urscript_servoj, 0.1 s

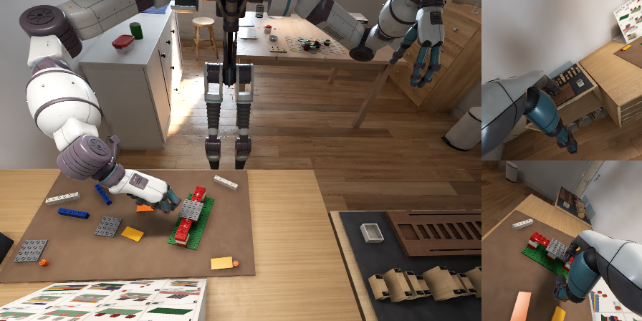R joints 89 48 -91 76 118 -52 -62, 760 -238 110, -1 3 -100, 24 97 3, 20, tips 24 30 133, 25 87 135, 9 55 93. L joints 8 59 45 127 71 -100 14, 455 544 413, 0 0 -100, -100 0 0, 119, tips 21 13 152, 30 -130 154, 6 -130 154. Torso joints 532. Base. Camera 1140 -51 748, -66 9 -74, 6 100 6
servoj([1.5551, 0.8342, -1.5932, 1.3350, 2.0556, -0.9117, -1.0858]) # right
rq_move(212) # right
set_thumb([0.024, 0.030, 0.133]) # right
set_index([0.025, 0.087, 0.135]) # right
set_middle([0.009, 0.055, 0.093]) # right
servoj([0.1462, 1.0352, 0.7782, 2.2171, 1.2326, -1.7481, 0.2383]) # left
rq_move(0) # left
set_thumb([0.021, 0.013, 0.152]) # left
set_index([0.030, -0.130, 0.154]) # left
set_middle([0.006, -0.130, 0.154]) # left
set_torso([0.532])
set_base([0.000, 0.000, 0.0000])

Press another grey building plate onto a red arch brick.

servoj([1.5270, 0.8502, -1.5676, 1.2367, 2.1197, -0.9914, -1.2242]) # right
rq_move(181) # right
set_thumb([0.022, 0.020, 0.140]) # right
set_index([0.023, 0.096, 0.141]) # right
set_middle([0.009, 0.054, 0.093]) # right
servoj([0.1482, 1.0378, 0.7780, 2.2161, 1.2339, -1.7483, 0.2393]) # left
set_torso([0.531])
set_base([0.000, 0.000, 0.0002])
